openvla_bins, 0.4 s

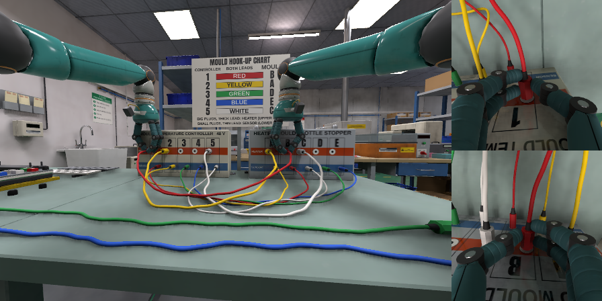R 194 -6 481, 1 99 12, -100 1 -5, 9, tips 0 -13 145, 12 12 146, -12 14 147. L -270 -7 522, 0 99 12, -97 -3 24, 9, tips 0 13 145, 12 -13 146, -12 -14 147. Base. Camera 122, 0 -100 -5

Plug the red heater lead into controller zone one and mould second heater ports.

129 128 133 128 128 128 0 128 128 127 128 128 128 128 128 128 128 128 132 128 128 128 0 128 128 128 128 128 128 128 128 128 128 128 128
